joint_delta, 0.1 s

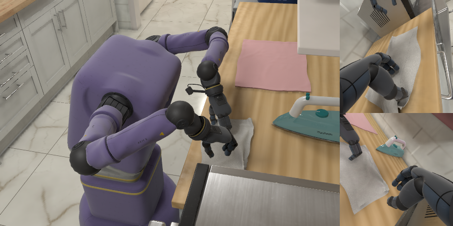R joints -13 106 60 96 113 -75 -6, 549 -410 1025, 6 4 -100, 88 48 7, 28, tips 17 18 106, 26 62 107, 7 62 107. L joints 127 -4 -88 87 79 -65 50, 511 -174 918, 2 -1 -100, -67 74 -2, 51, tips 17 -7 106, 26 -74 106, 7 -74 106. Torso joints 130. Camera 656 -1144 1730, -25 76 -61, 96 27 -6

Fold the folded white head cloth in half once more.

R500500500500500500500501t500499500i500501500m500501500 L498500499501498501501501t500500500i500500500m500500500
